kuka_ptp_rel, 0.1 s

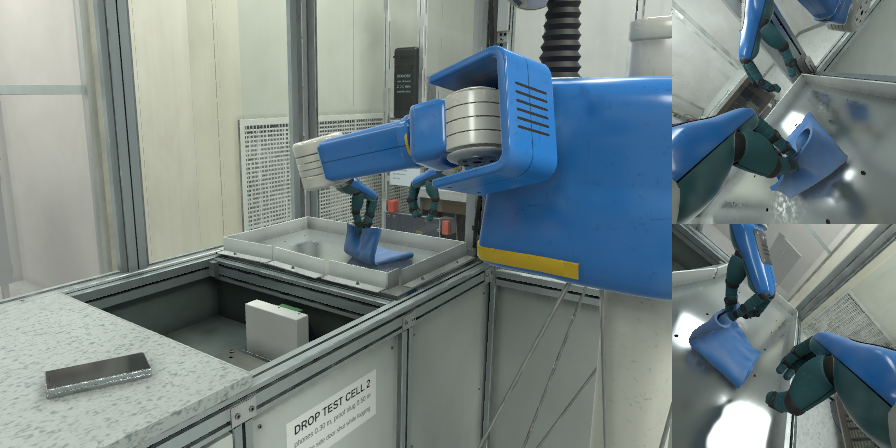R joints 9 20 2 139 9 -109 22, 465 -264 118, 5 -1 -100, 98 -21 5, 30, tips 15 24 124, 21 69 125, 4 70 125. L joints 77 15 -66 59 104 -64 -54, 571 -147 89, 0 0 -100, 22 98 0, 0, tips 15 -36 126, 22 -53 126, 1 -50 126. Torso joints 567. Base. Camera -297 1019 418, 62 -75 -21, -77 -63 -1

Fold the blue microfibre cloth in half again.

R: PTP_REL {A1 -0.04, A2 0.01, A3 0.05, A4 0.02, A5 0.04, A6 0.02, A7 -0.02}
R: GRIP(30.7)
L: PTP_REL {A1 -1.15, A2 1.24, A3 0.67, A4 0.80, A5 0.28, A6 0.02, A7 -1.18}
L: GRIP(0.0)
